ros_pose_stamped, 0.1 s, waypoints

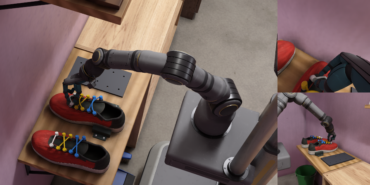R 560 89 88, -11 38 -92, 99 -1 -13, 5, tips 13 26 104, 13 52 107, 5 37 62. Base. Camera 217 901 1515, 7 -54 -84, -95 -30 11
pose: {position: {x: 0.5602, y: 0.0885, z: 0.0881}, orientation: {x: -0.706, y: -0.679, z: -0.094, w: 0.180}}
gripper: {position: 0.0053}
thumb: {thumb_x: 0.0127, thumb_y: 0.0264, thumb_z: 0.1044}
index: {index_x: 0.0127, index_y: 0.0520, index_z: 0.1069}
middle: {middle_x: 0.0050, middle_y: 0.0366, middle_z: 0.0624}
base: {forward: 0.0000, left: 0.0000, turn_left: 0.000}

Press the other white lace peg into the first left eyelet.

pose: {position: {x: 0.5610, y: 0.0883, z: 0.0875}, orientation: {x: -0.708, y: -0.678, z: -0.093, w: 0.177}}
gripper: {position: 0.0092}
thumb: {thumb_x: 0.0126, thumb_y: 0.0252, thumb_z: 0.1044}
index: {index_x: 0.0126, index_y: 0.0567, index_z: 0.1033}
middle: {middle_x: 0.0050, middle_y: 0.0367, middle_z: 0.0622}
base: {forward: -0.0002, left: 0.0000, turn_left: 0.000}
